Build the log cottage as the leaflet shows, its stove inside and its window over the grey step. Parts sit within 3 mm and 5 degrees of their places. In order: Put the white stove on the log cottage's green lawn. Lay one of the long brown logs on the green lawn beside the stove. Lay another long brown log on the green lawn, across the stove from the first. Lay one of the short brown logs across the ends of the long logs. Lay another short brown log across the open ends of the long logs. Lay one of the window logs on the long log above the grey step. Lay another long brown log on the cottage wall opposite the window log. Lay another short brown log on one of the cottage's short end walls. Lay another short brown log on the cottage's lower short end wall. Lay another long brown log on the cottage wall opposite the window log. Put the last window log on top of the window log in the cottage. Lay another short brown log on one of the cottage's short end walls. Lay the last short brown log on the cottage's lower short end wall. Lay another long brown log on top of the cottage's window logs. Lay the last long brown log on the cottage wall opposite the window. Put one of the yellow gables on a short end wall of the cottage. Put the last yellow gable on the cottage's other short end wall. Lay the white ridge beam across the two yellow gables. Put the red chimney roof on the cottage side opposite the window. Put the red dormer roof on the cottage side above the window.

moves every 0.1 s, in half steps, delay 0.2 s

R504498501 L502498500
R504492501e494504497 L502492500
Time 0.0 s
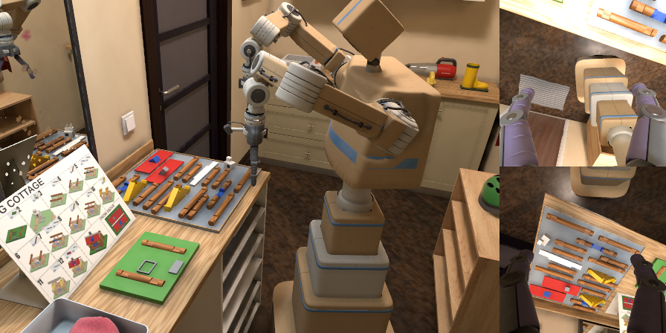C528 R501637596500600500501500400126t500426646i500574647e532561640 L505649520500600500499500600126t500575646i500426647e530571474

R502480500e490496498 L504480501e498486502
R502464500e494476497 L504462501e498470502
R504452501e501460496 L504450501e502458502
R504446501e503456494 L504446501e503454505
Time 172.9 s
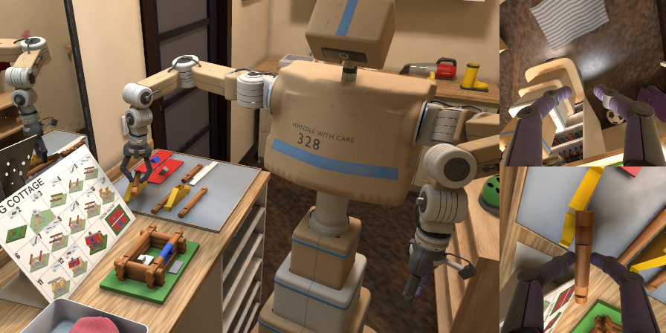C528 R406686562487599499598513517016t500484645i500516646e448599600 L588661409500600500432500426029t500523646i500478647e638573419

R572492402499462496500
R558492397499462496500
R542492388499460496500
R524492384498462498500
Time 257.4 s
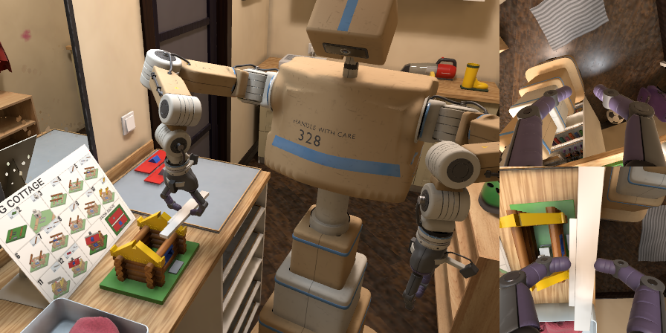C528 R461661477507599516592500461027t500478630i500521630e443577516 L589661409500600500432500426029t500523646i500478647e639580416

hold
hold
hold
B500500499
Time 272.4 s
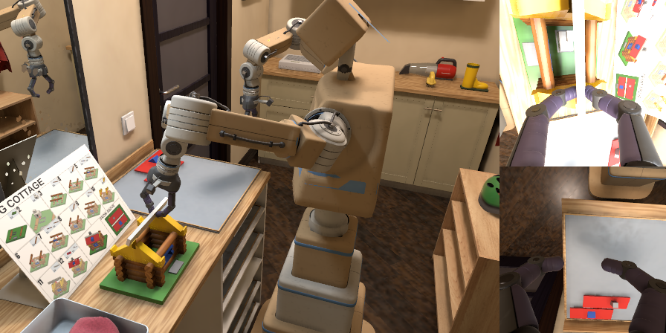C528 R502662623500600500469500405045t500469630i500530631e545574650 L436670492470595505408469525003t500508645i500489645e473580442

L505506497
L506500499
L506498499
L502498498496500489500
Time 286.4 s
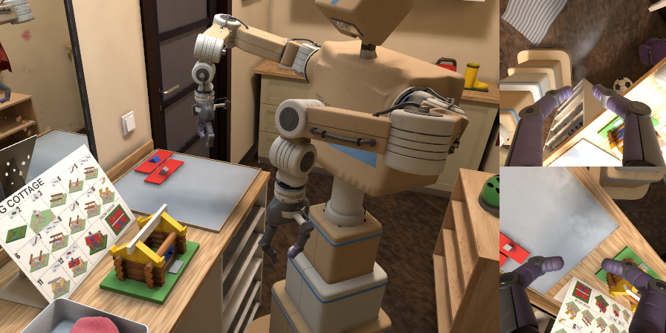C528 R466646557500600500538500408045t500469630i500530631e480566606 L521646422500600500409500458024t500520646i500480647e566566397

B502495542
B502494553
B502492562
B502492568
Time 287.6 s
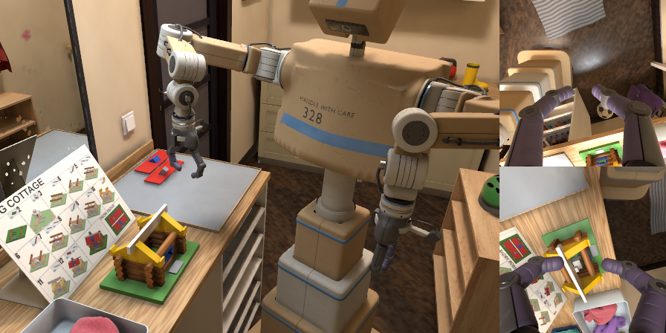C528 R458646502500600500579500439045t500469630i500530631e446566552 L572646413500600500442500419024t500520646i500480647e624566413

B501496536
B500497525
B500498512
hold
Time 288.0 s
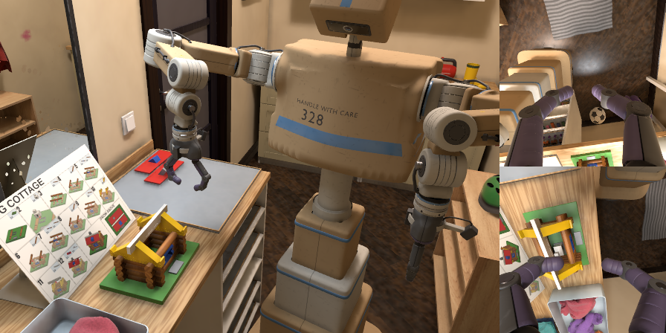C528 R461646486500600500587500451045t500469630i500530631e442566534 L588647415500600500454500411024t500520646i500480647e638566423

hold
hold
hold
hold
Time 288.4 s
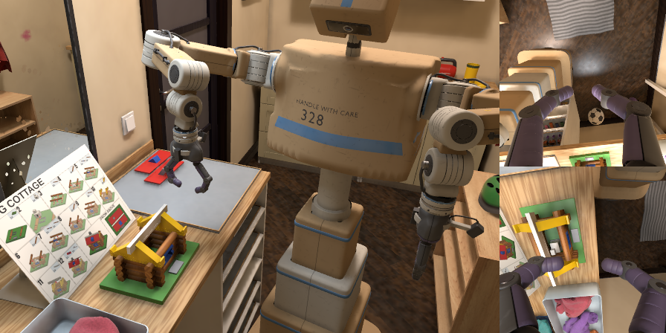C528 R462646484500600500588500453045t500469630i500530631e441566531 L590646416500600500456500410024t500520646i500480647e640566424

Rt500494507i500507507
Rt500481515i500522515
Rt500465515i500533515
Rt500465508i500534508
Ri500523502
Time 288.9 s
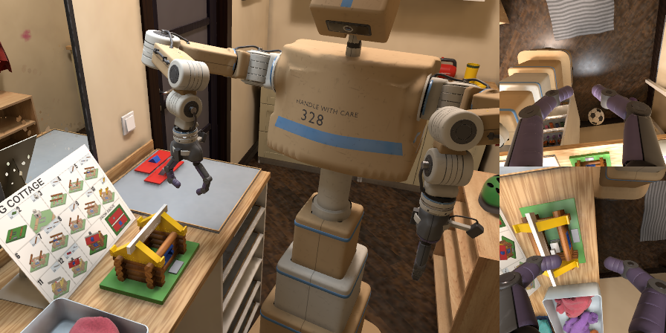C528 R462646484500600500588500453060t500462638i500539639e441566532 L590646416500600500456500410024t500520646i500480647e640566424

Rt500489499
hold
hold
R489498516500496502500t500508501i500491500e498494510
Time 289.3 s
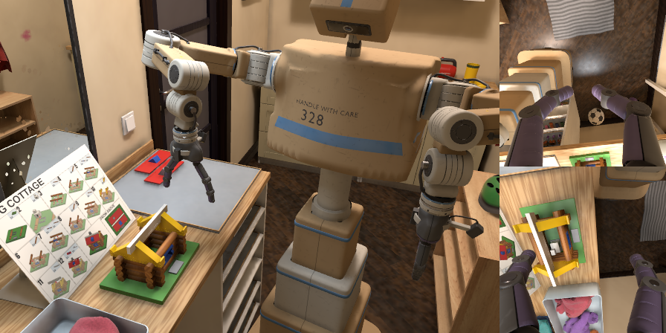C528 R462646484500600500588500453126t500426646i500574647e441566532 L590646416500600500456500410024t500520646i500480647e640566424

R473504534502488502500t500513500i500488500e493486527
R458526551501476504500t500512500e491484539
R445552563503468507500t500508499i500490499e485496544
R442568570504464509500t500506500i500490500e482520543
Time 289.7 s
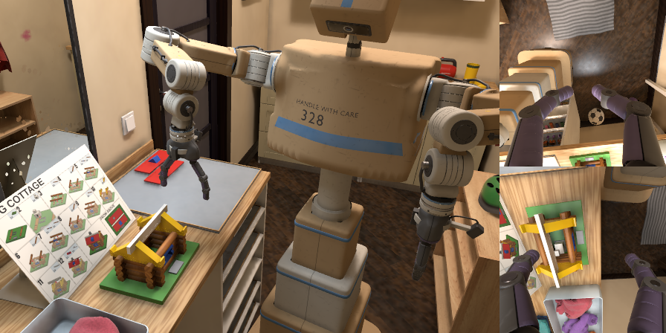C528 R458648489499600500591501459112t500436647i500564647e440565535 L590646416500600500456500410024t500520646i500480647e640566424

R441574572506460509500t500505500i500489500
R443574575506458509500t500505500i500489500
R446568579506460509500t500506500i500489500
R453560587506460509500t500507500i500489500
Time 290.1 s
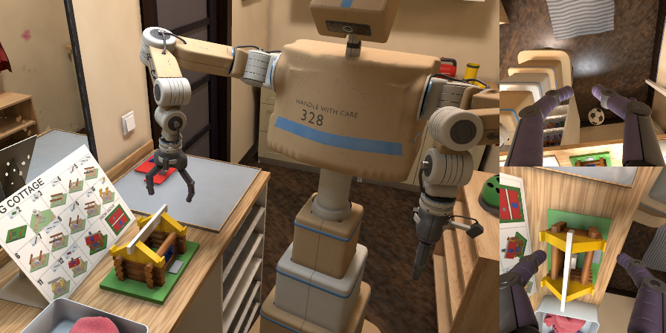C528 R444663504493600503599508486093t500444646i500553647e436568545 L589646416500600500456500410024t500520646i500480647e640567424

R457552598508460510500t500508500i500489500e489550579
R462542603509460508500t500508500i500488500e497546591
R465536609509460508500t500508500i500488500e505542601
R470528612511460508500t500508500i500488500e519538605
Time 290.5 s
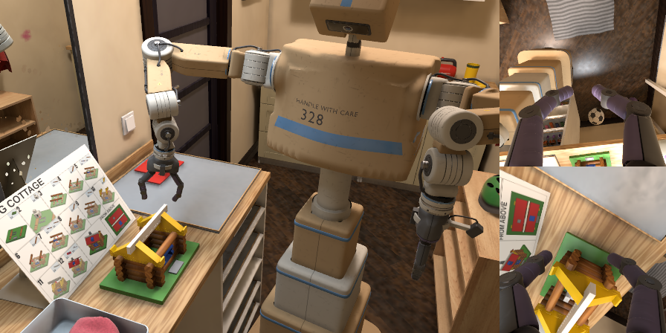C528 R434676523486599505598513517071t500452646i500540647e433578560 L589646416500600500456500410024t500520646i500480647e640566424

R474520615513460509500t500508500i500489500
R479514618513460509500t500511500i500494500
R484508615513460509500t500512500i500496500e551512607 Le498500500
R486502617513460507500t500512500
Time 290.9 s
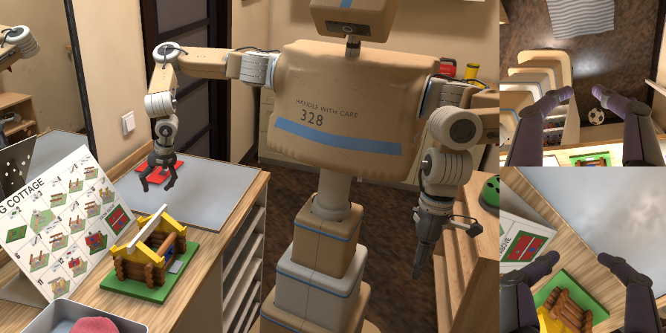C528 R426683548479597508587515546048t500462646i500526647e437586584 L589646416500600500456500410024t500520646i500480647e640567424

R485500621515460507500t500504499i500491498
R486500615515462507500t500504500i500499500
R489502620515460507500t500502500
R490506616515460507500e587490569
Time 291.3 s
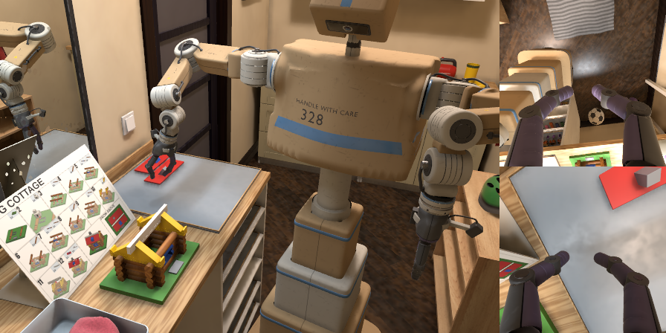C528 R422684573472595510569513571031t500474646i500521646e450588608 L589646416500600500456500410024t500520646i500480647e640566424

R490514616517462505500i500502500e578496551
R489524612517464505500
R491534602515468505500
R495538570509478504500
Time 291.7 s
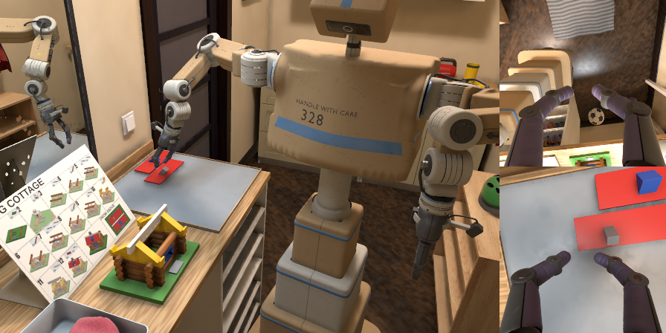C528 R419687599465593513546505588031t500476646i500523647e468586623 L589646416500600500456500410024t500520646i500480647e640567424

R500534533504488503500e511522504
R502520513
hold
hold
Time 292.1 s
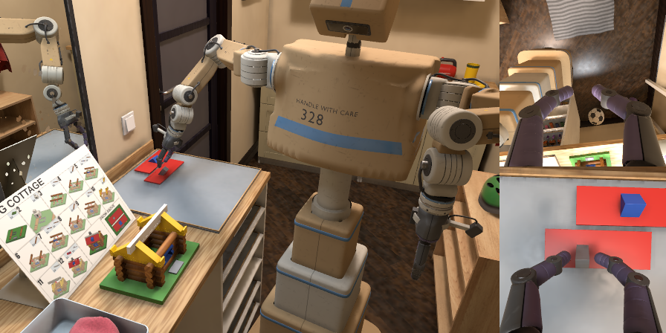C528 R418695612462591514533500594031t500476646i500523647e474588626 L589646416500600500456500410024t500520646i500480647e640567424

hold
hold
R502496498
R503496496
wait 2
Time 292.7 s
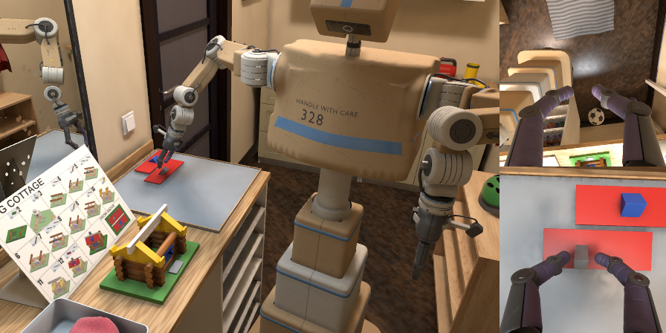C528 R418695612462591513533500594031t500476646i500523647e474589627 L589646416500600500456500410024t500520646i500480647e640567424

hold
R502512500
R500526500500498500500
R502530500
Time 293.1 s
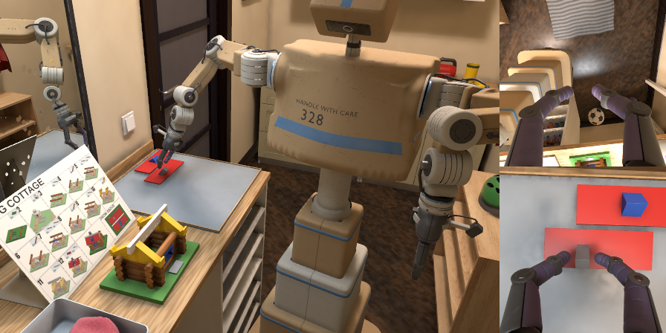C528 R418695612462591513533500594031t500476646i500523647e474589626 L589646416500600500456500410024t500520646i500480647e640567424

R502528500
R502518500
R504508501
hold
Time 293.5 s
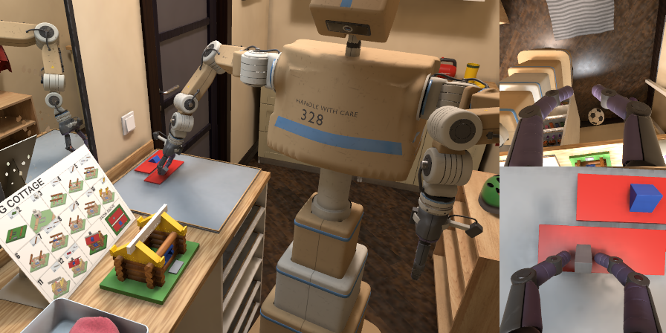C528 R417702612462591513532500595031t500476646i500523647e472593625 L589646416500600500456500410024t500520646i500480647e640567424

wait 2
R502498500
Rt500505500i500495500
hold
Rt500505500i500495500
Rt500505500i500495500
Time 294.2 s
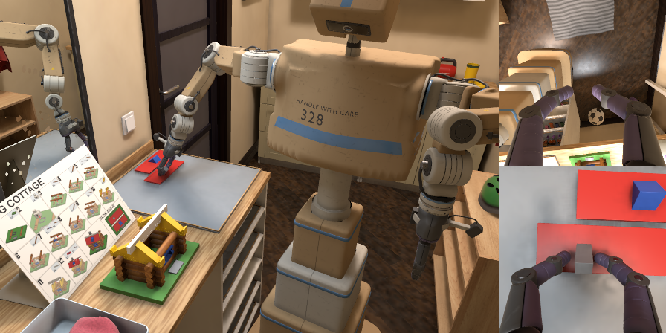C528 R417703611462591513532500595029t500477646i500523647e471594625 L589646416500600500456500410024t500520646i500480647e640567424

Rt500505500i500495500
Rt500501500i500499500
Rt500513494i500480491
Rt500526486i500463478
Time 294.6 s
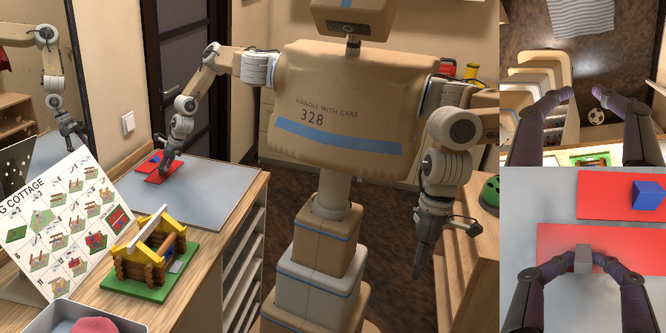C528 R417703611462591513532500595019t500482647i500518647e471594625 L589646416500600500456500410024t500520646i500480647e640567424

Rt500534479i500453466
Rt500532480i500454467
Rt500532481
hold
hold
